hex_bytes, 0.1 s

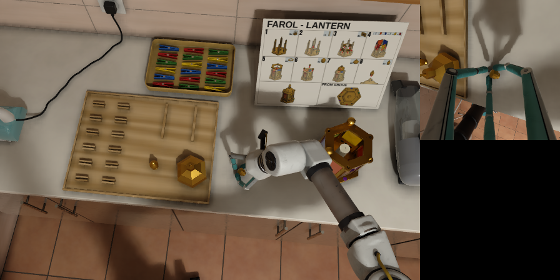R 85 1115 331, -30 94 18, 79 35 -50, 16, tips 0 -12 197, 15 6 198, -14 6 198. Base. Camera 2041, 0 93 36, 100 0 0

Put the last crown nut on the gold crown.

8047FE7F08DB80F7F3FD8800800800800800800800800800800800800
